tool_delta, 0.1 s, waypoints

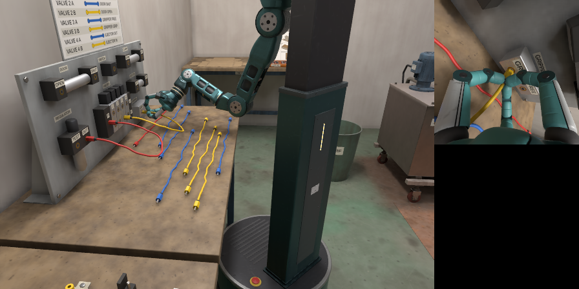R -321 418 1278, -87 47 10, -13 -44 89, 6, tips 0 -13 135, 6 4 132, -12 7 135. Base. Camera 1290, -1 42 91, 100 2 0

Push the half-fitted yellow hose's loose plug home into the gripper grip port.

R507504512500500499494t500503499i501501502m505497498 B500500500
